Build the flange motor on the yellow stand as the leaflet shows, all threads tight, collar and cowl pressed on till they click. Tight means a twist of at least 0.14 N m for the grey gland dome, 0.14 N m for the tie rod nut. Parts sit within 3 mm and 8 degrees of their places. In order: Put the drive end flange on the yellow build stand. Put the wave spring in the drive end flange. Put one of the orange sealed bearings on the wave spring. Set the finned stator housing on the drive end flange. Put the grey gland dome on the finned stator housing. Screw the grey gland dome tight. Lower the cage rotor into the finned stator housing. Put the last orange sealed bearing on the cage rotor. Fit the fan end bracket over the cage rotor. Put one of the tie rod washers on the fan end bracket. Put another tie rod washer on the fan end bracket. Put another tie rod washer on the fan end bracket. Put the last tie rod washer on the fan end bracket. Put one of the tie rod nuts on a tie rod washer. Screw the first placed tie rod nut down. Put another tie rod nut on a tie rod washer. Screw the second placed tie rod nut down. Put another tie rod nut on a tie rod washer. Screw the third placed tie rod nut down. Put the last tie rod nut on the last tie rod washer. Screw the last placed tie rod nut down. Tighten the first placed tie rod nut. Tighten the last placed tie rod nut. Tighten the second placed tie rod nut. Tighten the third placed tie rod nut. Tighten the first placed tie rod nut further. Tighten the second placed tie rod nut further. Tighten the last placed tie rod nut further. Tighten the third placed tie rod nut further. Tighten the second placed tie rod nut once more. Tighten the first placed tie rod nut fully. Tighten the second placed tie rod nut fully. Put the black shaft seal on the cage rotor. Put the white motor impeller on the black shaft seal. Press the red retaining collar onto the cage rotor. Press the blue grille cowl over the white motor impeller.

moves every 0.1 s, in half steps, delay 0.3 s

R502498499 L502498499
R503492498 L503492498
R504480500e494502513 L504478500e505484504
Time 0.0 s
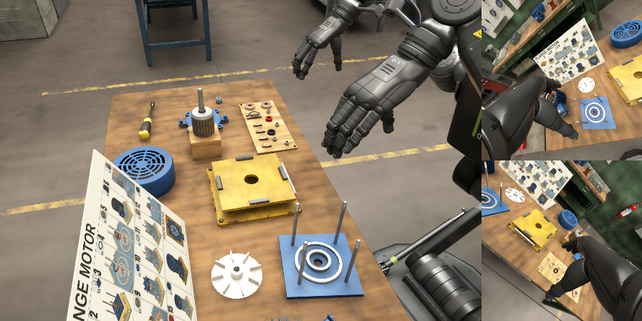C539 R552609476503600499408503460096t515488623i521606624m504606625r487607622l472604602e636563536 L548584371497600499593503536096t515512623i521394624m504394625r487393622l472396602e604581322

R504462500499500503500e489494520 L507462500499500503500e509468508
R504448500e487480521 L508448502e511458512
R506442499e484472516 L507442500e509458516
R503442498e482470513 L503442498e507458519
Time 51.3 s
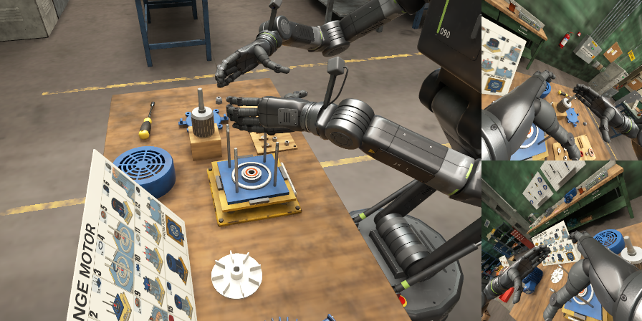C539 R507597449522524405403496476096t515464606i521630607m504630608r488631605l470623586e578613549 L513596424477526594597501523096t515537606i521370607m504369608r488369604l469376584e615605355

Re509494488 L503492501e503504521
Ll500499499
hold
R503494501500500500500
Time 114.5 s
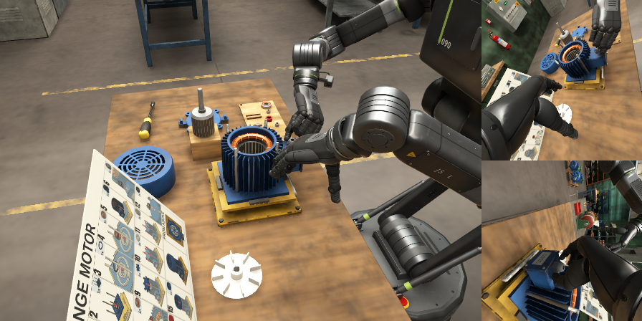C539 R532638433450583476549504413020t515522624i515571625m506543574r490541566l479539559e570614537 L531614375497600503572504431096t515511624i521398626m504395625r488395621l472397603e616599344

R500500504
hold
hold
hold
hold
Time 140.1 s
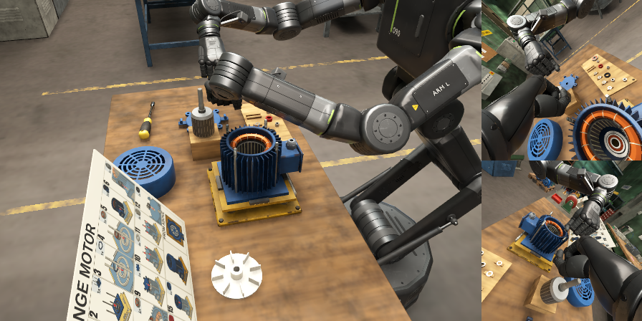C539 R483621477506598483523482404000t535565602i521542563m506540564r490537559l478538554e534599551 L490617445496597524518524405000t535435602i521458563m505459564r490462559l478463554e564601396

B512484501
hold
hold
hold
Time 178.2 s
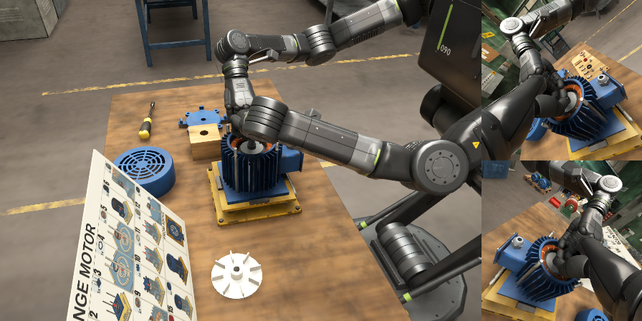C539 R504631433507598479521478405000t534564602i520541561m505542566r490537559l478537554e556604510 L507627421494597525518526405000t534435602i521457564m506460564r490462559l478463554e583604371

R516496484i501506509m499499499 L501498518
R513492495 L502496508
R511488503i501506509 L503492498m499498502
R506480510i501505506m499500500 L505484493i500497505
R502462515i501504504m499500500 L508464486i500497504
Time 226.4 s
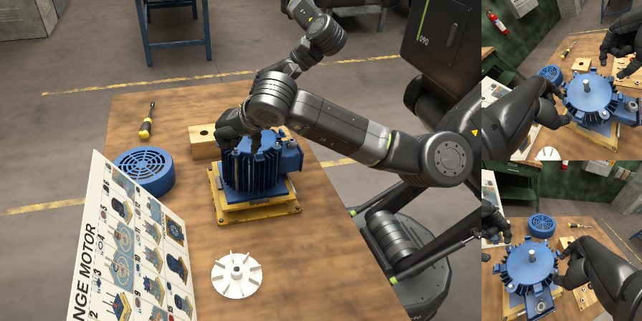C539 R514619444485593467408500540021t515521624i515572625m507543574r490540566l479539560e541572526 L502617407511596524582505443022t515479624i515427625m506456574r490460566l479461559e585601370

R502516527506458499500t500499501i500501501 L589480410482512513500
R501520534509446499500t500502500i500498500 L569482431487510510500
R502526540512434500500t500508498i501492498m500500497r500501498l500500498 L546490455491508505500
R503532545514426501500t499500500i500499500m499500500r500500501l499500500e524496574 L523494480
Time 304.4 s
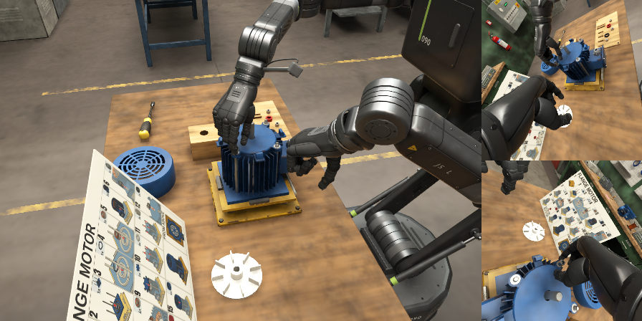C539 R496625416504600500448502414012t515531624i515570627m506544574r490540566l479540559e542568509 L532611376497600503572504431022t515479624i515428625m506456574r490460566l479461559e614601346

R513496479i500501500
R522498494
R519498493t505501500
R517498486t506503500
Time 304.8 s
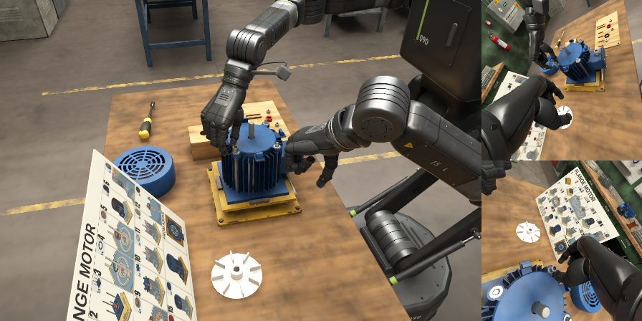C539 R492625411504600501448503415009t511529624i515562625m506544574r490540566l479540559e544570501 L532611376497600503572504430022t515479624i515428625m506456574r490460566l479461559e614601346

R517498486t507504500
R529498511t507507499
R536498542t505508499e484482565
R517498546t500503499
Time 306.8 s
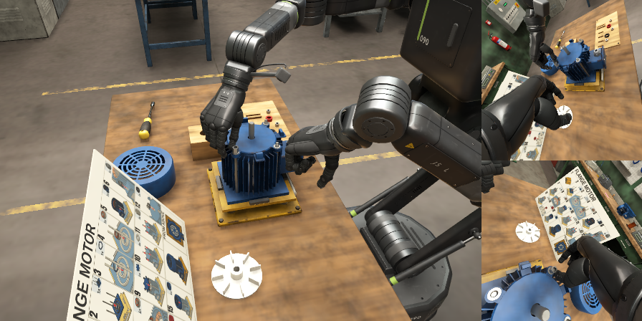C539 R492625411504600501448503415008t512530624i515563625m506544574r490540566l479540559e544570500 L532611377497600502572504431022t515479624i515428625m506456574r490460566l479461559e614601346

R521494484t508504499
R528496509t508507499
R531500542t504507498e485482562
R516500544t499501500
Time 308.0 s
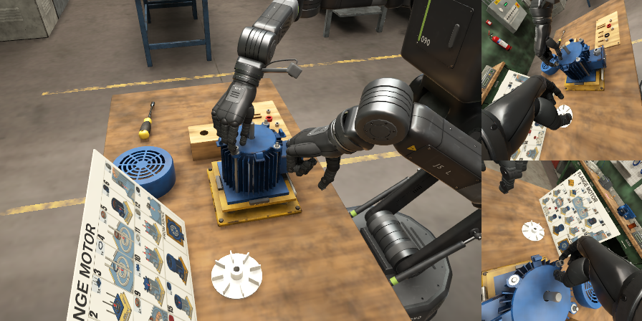C539 R496625416504600500448502414012t515530624i515570627m506544574r490540566l479540559e542568508 L532611376497600503572504431022t515479624i515428625m506456574r490460566l479461559e614601346

R512498481i500500501
R521496497i500501500
R523496496
R518496487t505503500
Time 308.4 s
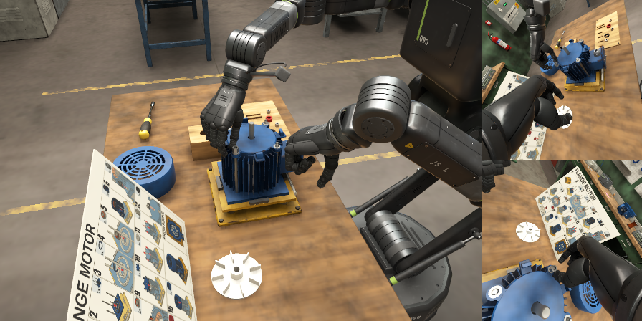C539 R492625412504600501448503415009t512529624i515563625m506544574r490540566l479540559e544570501 L532611376497600503572504431022t515479624i515428625m506456574r490460566l479461559e614601346

R515496482
R519496496t506505500e500508507
R521496516t504507499
R504498530t501504500
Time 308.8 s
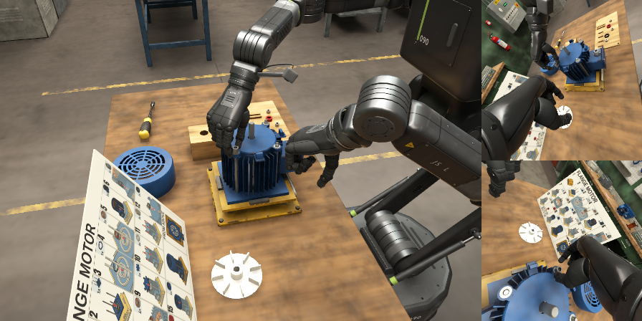C539 R495625410504600501448503415013t514526625i515563625m506544574r490540566l479540559e544570500 L532611377497600502572504431022t515479624i515428625m506456574r490460566l479461559e614601346

R490498527t498500500
R487498514
hold
R503498501t499499500
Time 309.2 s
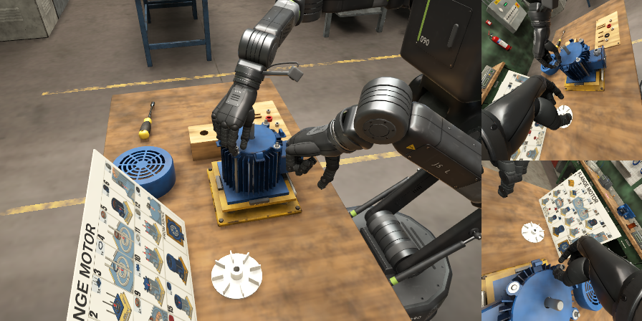C539 R497625413504600501448503415006t517532624i515563625m506544574r490540566l478540559e543570505 L532611376497600502572504431022t515479624i515428625m506456574r490460566l479461559e614601346

hold
R502494503
R501474502
R501450502i500500501
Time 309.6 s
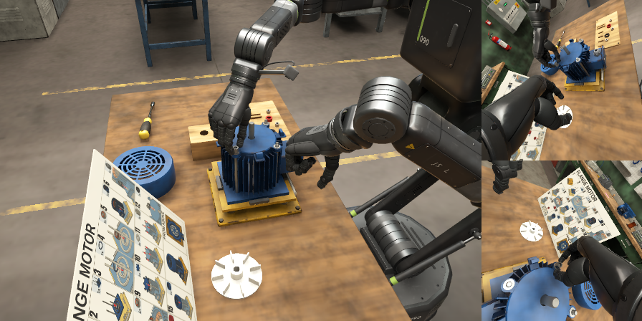C539 R495625414504600501448503415008t515531625i515563625m506544574r490540566l479540559e543571505 L532611376497600502572504431022t515479624i515428625m506456574r490460566l479461559e614601346

R507418517500502500500
R517406541500506500500t500499500
R531432577498512501500e490450591
R543482607500516500500t500499500i500501500
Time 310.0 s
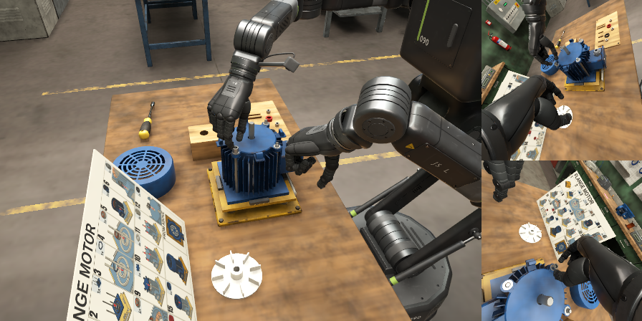C539 R496617414504600501448503415008t515530625i515564626m506544574r490540566l479540559e543566507 L532611376497600502572504431022t515479624i515428625m506456574r490460566l479461559e614601346

R551522621502520499500
R553544617502520499500t500499500
R555554616500518500500
R554556619499518498500t500499500e524518611
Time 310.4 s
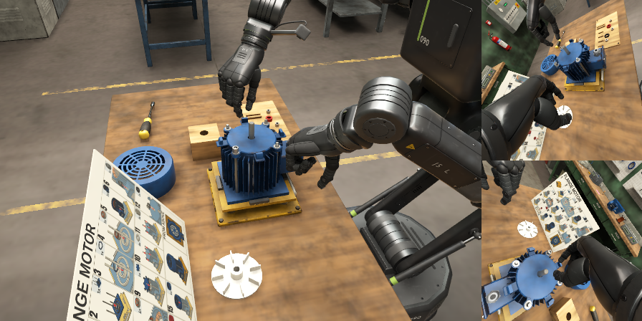C539 R503610433503600500439502421010t515529625i516564626m506544574r490540566l479540559e541559529 L532611377497600502572504431022t515479624i515428625m506456574r490460566l479461559e614601346

R555560623501520497500e532522608
R554562621501520497500t500499500i499501500e540526606
R551568616502518499500e545536599
R546570608502516499500e548536588
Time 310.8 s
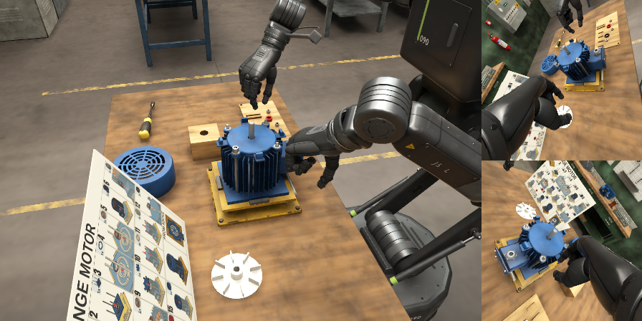C539 R512620454503600499430501429011t515529625i516564626m506544574r490540566l479540559e544562547 L532611376497600503572504431022t515479624i515428625m506456574r490460566l479461559e614601346

R539582588502514499500i500501500e542542566
R532590564502510499500e533546546
R522600538500506500500e520550523
R513600518
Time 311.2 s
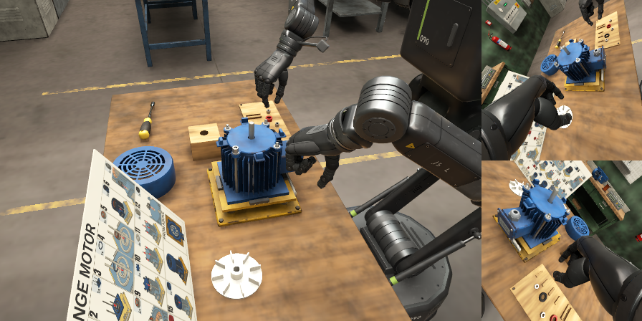C539 R522634477503600499421502438012t515528625i515565626m506544574r490540566l479540559e553569567 L532611377497600502572504431022t515479624i515428625m506456574r490460566l479461559e614601346

R506582506
R504556500
R503528498500500500500
hold
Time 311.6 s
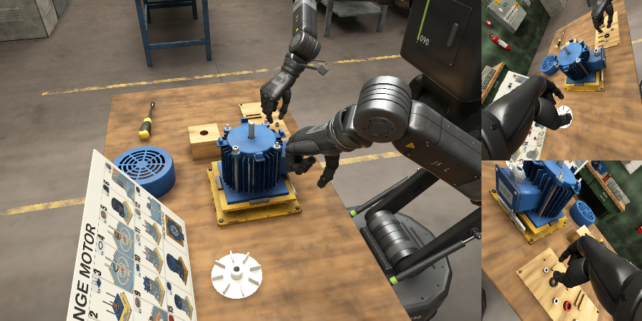C539 R525656484503600499419502441012t515528625i515565626m506544574r490540566l479540559e558581573 L532611377497600502572504431022t515479624i515428625m506456574r490460566l479461559e614601346

hold
hold
hold
hold
hold
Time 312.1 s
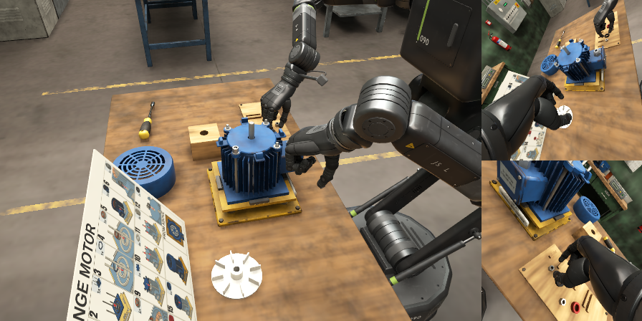C539 R526659483504600499419502441012t515528625i515565626m506544574r490540566l479540559e558583572 L532611377497600502572504431022t515479624i515428625m506456574r490460566l479461559e614601346

R500498500
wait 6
R501512502500502500500
R501526502
R503536501500502500500
R503538501
R501530502
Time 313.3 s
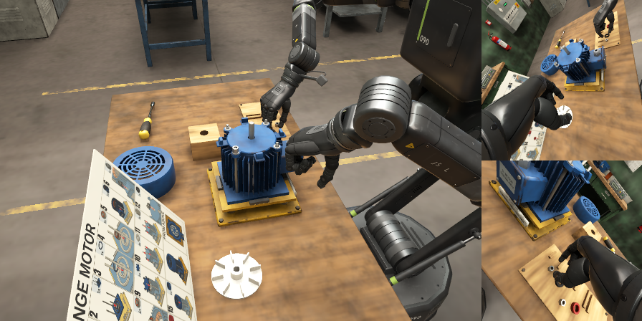C539 R525660483503600499419502442012t515528625i515565626m506544574r490540566l479540559e558584571 L532611377497600502572504431022t515479624i515428625m506456574r490460566l479461559e614601346

R501522502e498508492
hold
hold
hold
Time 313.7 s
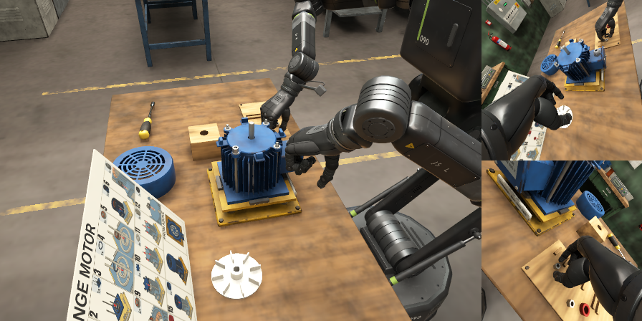C539 R525668483504600499418503442012t515528625i515565626m506544574r490540566l479540559e558588570 L532611377497600502572504431022t515479624i515428625m506456574r490460566l479461559e614601346

R501498502t500504500i500495500
Rt500506500i500493500
Ri500493500
Rt500505500i501495500
Rt500501500i500496499
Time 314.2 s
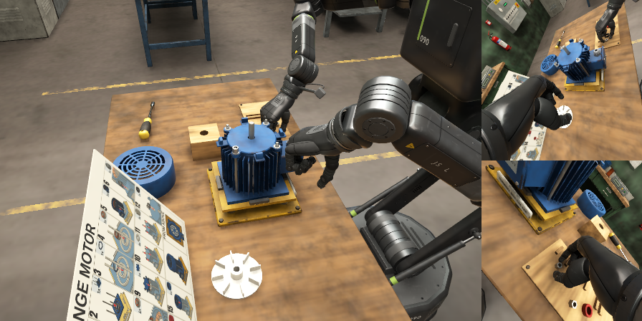C539 R525669483504600499418502442009t515530625i515563626m506544574r490540566l479540559e558588569 L532611377497600502572504431022t515479624i515428625m506456574r490460566l479461559e614601346

Rt500505498i501492497m500499499r500500499
Rt501510497i502489496m500500497r500500497l500500498
Rt502512496i502489496l501500497
Rt502512496m500500497r500500497
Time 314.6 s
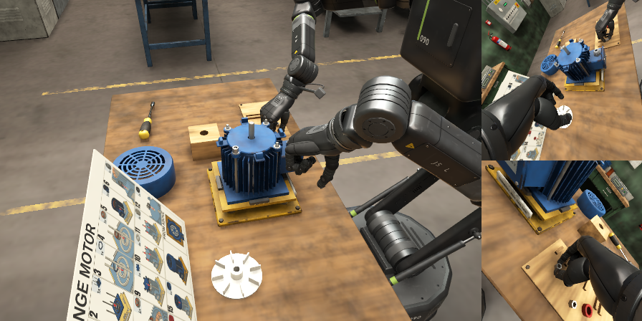C539 R525669483504600499418502442003t515533625i516559626m506544574r490540566l479540559e558588570 L532611377497600502572504431022t515479624i515428625m506456574r490460566l479461559e614601346

Rt502513496i502489496m500500497r500500497l501501498
Rm500500497l500500498
Rt501512496m500500497r500500497l500500498
hold
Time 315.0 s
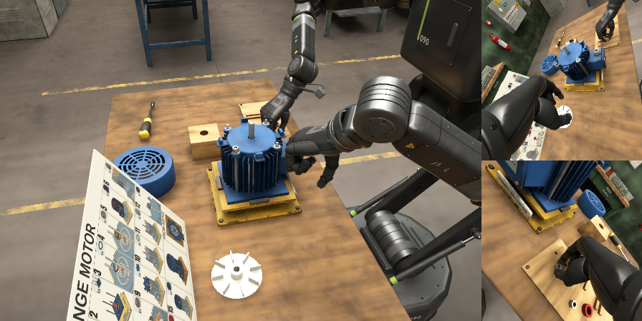C539 R525669483504600499418502442002t515534624i516557625m506544571r490540563l479540557e558588570 L532611377497600502572504431022t515479624i515428625m506456574r490460566l479461559e614601346

R500494500m500500497r500501497l500501498
R502476499
R502452499
R503416501t502511497m500500497r500501498l500501498
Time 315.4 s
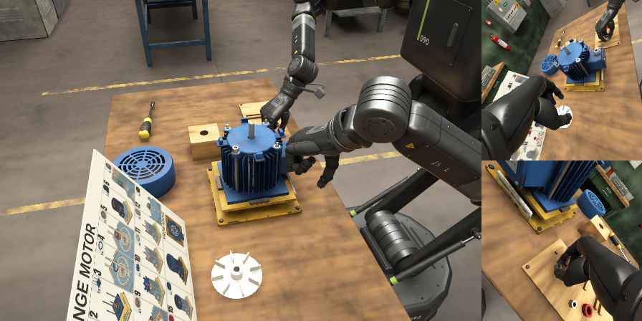C539 R525669483504600499418503442001t515534624i517557625m506544567r490540559l479540554e558588570 L532611377497600502572504431022t515479624i515428625m506456574r490460566l479461559e614601346

R504388502e500438521
R500370500500498500500e499426514
R492364491500496500500t502512496m500501499r499501499
R475368468500488500500
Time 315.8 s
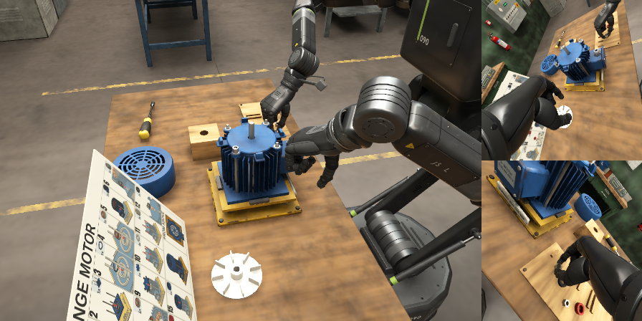C539 R525657483503600499418502442002t515534624i517557625m506544564r490542557l478541552e558580572 L532611377497600502572504431022t515479624i515428625m506456574r490460566l479461559e614601346

R459380445502478499500
R442406423501468497500
R433436412499462498500e457460425
R431460408500460500500
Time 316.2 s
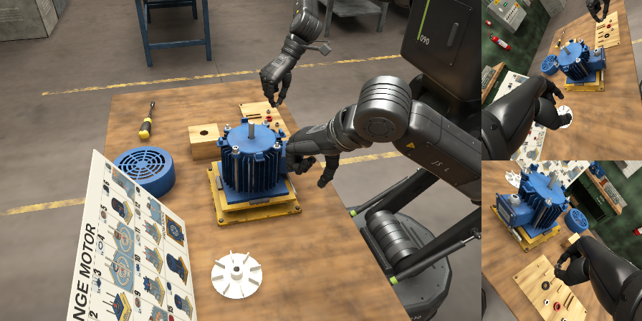C539 R523634481503600499420502440002t515534624i517557625m506545563r490542556l478542551e557570573 L532611377497600502572504431022t515479624i515428625m506456574r490460566l479461559e614601346

R437474414498462501500
R447484429498468501500
R458492448498476501500
R464496458498482501500
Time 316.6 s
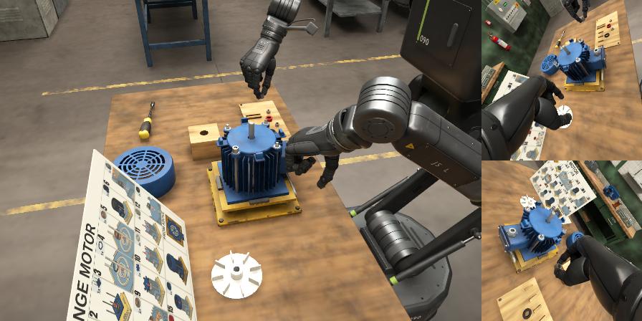C539 R509619461504600501441503419002t515534624i517557625m506545563r490542556l478542551e547561553 L532611376497600502572504431022t515479624i515428625m506456574r490460566l479461559e614601346

R467496463498484501500
R468496465499482503500
R470498464499482503500
R467500463500484500500
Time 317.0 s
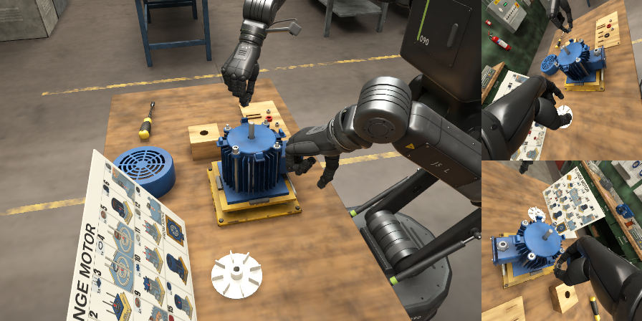C539 R500617449504600501455503411002t515534624i517557625m506545563r490542556l478542551e543564542 L532611376497600502572504431022t515479624i515428625m506456574r490460566l479461559e614601346

R469504462500484500500
R477512472498488501500t503511497r500501500
R487520485498492501500
R495516496
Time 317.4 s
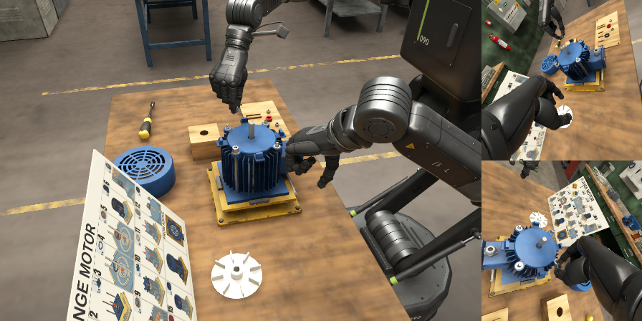C539 R493617441504600502466503406002t515534624i517557625m506545563r490542556l478542551e541567530 L532611376497600502572504431022t515479624i515428625m506456574r490460566l479461559e614601346

hold
R502498503501500502500
hold
R501498502
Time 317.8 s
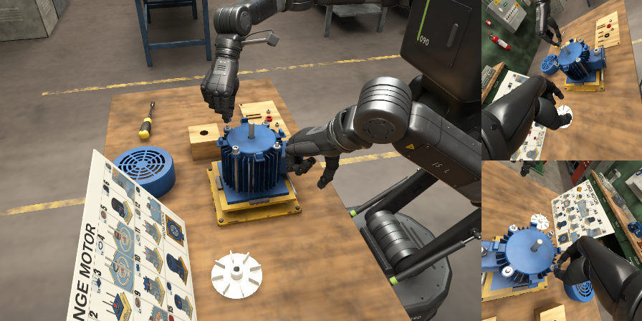C539 R490621438504600501471502404002t516534624i517557625m506545563r490543556l478542551e541570526 L532611376497600502572504431022t515479624i515428625m506456574r490460566l479461559e614601346

hold
hold
hold
hold
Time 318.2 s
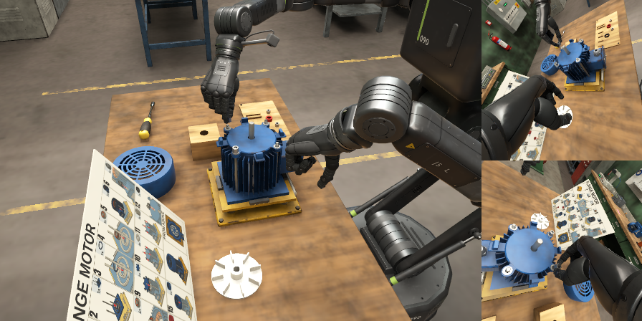C539 R490621438503600502471503404002t516534624i517557625m506545563r490543556l478542551e541570526 L532611376497600502572504431022t515479624i515428625m506456574r490460566l479461559e614601346

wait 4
Rt501512496
hold
hold
R502506499
R501512497
R501512497
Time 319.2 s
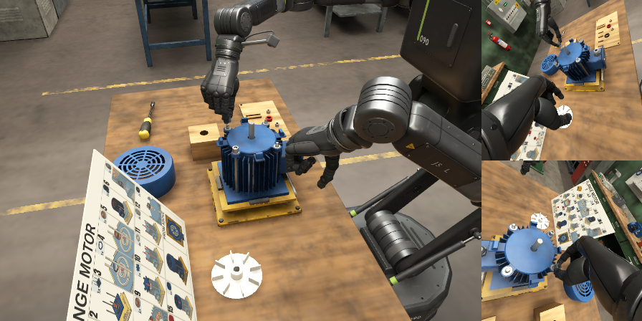C539 R490621438503600502471503404002t516534624i517557625m506545563r490543556l478542551e541570526 L532611376497600502572504431022t515479624i515428625m506456574r490460566l479461559e614601346

hold
hold
hold
hold
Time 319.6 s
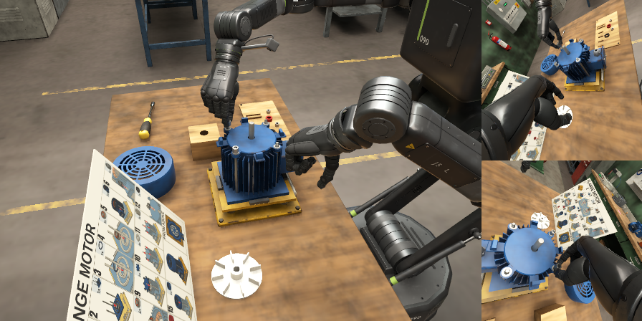C539 R490623437503600502471503404002t516534624i517557626m506545563r490543556l478542551e541571525 L532611376497600502572504431022t515479624i515428625m506456574r490460566l479461559e614601346

hold
hold
R500496504
hold
hold
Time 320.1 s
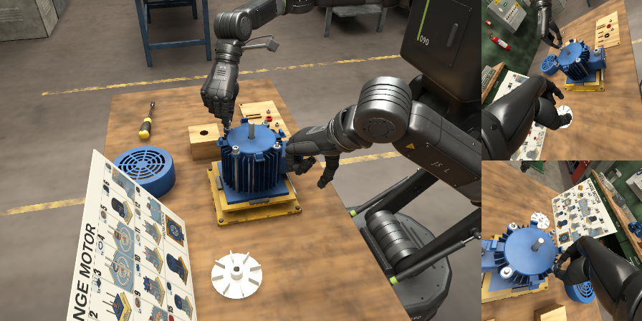C539 R490623437503600502471503404002t516534624i517557626m506545563r490543556l478542551e541571525 L532611376497600502572504431022t515479624i515428625m506456574r490460566l479461559e614601346

R502498503
hold
hold
hold
R504500502
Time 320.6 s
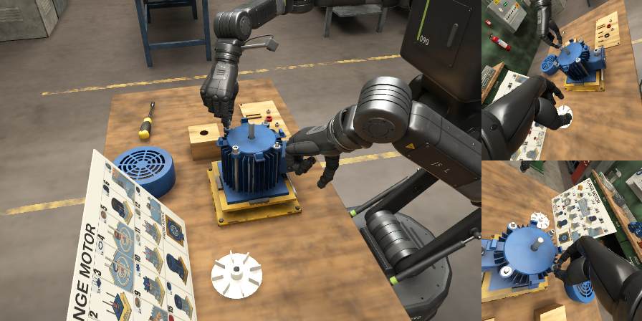C539 R490623437503600502471503404002t516534624i517557626m506545563r490543556l478542551e541571525 L532611376497600502572504431022t515479624i515428625m506456574r490460566l479461559e614601346

R504502502
hold
R502502503
hold
hold
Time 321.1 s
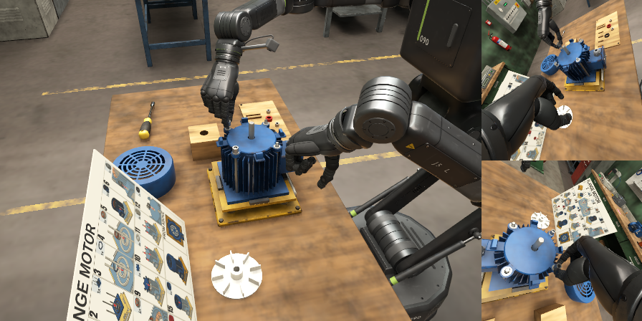C539 R490623437503600502471503404002t516534624i517557626m506545563r490543556l478542551e541571525 L532611376497600502572504431022t515479624i515428625m506456574r490460566l479461559e614601346

hold
hold
hold
R501498502
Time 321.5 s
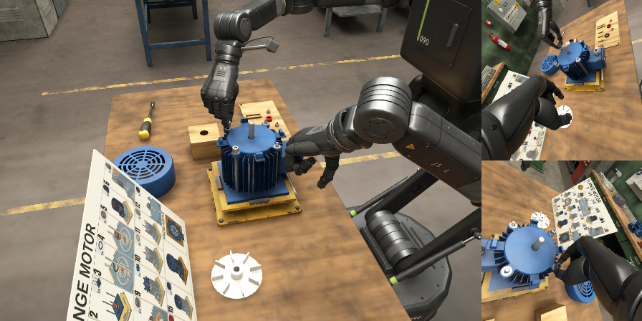C539 R490624437503600502471503404002t516534624i517557626m506545563r490543556l478542551e541572525 L532611376497600502572504431022t515479624i515428625m506456574r490460566l479461559e614601346

R501500502
hold
R502500503
R502500503
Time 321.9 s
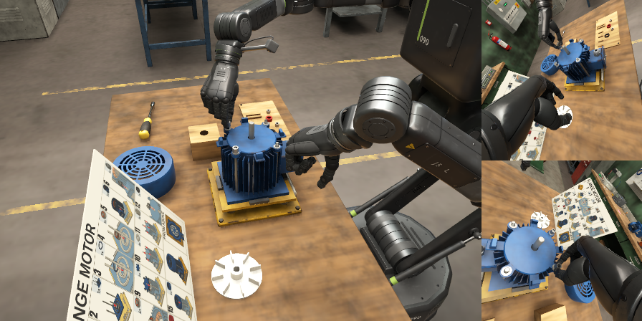C539 R490624437503600502471503404002t516534624i517557626m506545563r490543556l478542551e541572525 L532611376497600502572504431022t515479624i515428625m506456574r490460566l479461559e614601346

R502500503
hold
hold
Rt500506498i500494498
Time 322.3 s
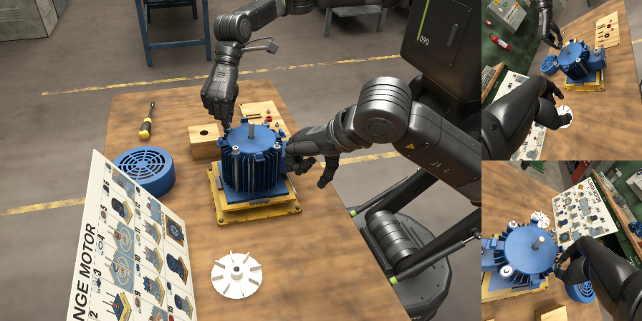C539 R490624437503600502471503404003t516534624i516558626m506545563r490543556l478542551e541572525 L532611376497600502572504431022t515479624i515428625m506456574r490460566l479461559e614601346

Rt500499500i500499500
Ri500501500
R502500503t500498500i500501500
Rt500498500i500502500
Rt500497500i500502500
Ri500503499
Rt501499500
Rt500499500i499503500m500500502r500499502l500499501
Rm500498507r500498506l500500503
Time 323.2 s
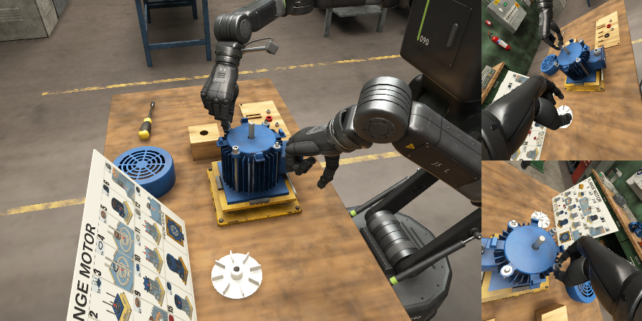C539 R490625437503600502471503404007t515531624i516561626m506545563r490543556l478542551e541572525 L532611376497600502572504431022t515479624i515428625m506456574r490460566l479461559e614601346

R504498502t499502500i499498500m500498511r500497510l501498508
R505502504t499500501i499499500m500499506r500499505l501499504
R503504505i500499500r500500502l500499503
Rm500500502r500500502l500500502
